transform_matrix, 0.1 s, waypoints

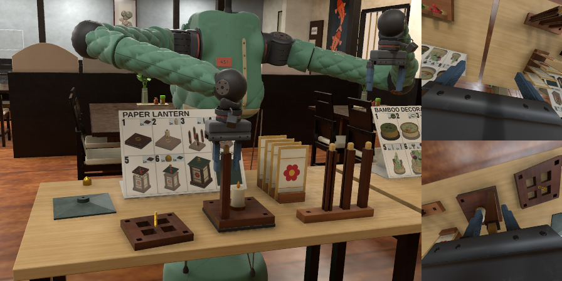R 867 -273 178, -1 0 -100, -1 -100 1, 42. L 688 346 366, 0 0 -100, 0 -100 0, 110. Base. Camera 1858 -632 473, -93 30 -21, 30 95 3
right matrix: 1.000 -0.015 -0.007 0.867 -0.015 -1.000 -0.005 -0.273 -0.007 0.005 -1.000 0.178; gripper: 0.042
left matrix: 1.000 -0.001 -0.003 0.688 -0.001 -1.000 -0.001 0.346 -0.003 0.001 -1.000 0.366; gripper: 0.110
base: 0.000 0.000 0.000

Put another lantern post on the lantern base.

right matrix: 1.000 -0.018 -0.002 0.867 -0.018 -1.000 0.005 -0.273 -0.002 -0.005 -1.000 0.208
left matrix: 1.000 -0.001 -0.001 0.687 -0.001 -1.000 0.000 0.345 -0.001 0.000 -1.000 0.367
